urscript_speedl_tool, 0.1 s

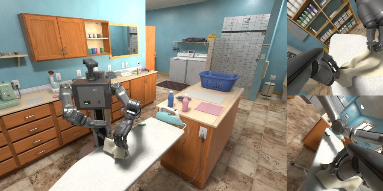R -268 638 858, 30 95 -9, 80 -20 57, 1, tips 19 46 147, 25 68 149, 4 62 150, -15 60 145, -33 62 130. L -130 601 724, 9 99 -8, 65 0 76, 1, tips 19 -46 146, 25 -69 148, 4 -61 149, -15 -60 145, -32 -63 130. Camera 1611, 0 36 93, 100 1 0

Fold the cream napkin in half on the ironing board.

speedl(in_tool([0.012, 0.112, -0.074, -0.32, -0.10, 0.08]), a=5) # right
rq_move(254) # right
set_thumb([0.000, 0.019, -0.004]) # right
set_index([-0.008, -0.020, -0.002]) # right
set_middle([0.003, -0.012, -0.007]) # right
set_ring([0.000, 0.000, 0.000]) # right
set_little([0.000, 0.000, 0.000]) # right
speedl(in_tool([-0.056, 0.117, -0.036, 0.00, 0.00, 0.00]), a=5) # left
rq_move(255) # left
set_thumb([0.000, 0.000, 0.000]) # left
set_index([0.000, 0.000, 0.000]) # left
set_middle([0.000, 0.000, 0.000]) # left
set_ring([0.000, 0.000, 0.000]) # left
set_little([0.000, 0.000, 0.000]) # left
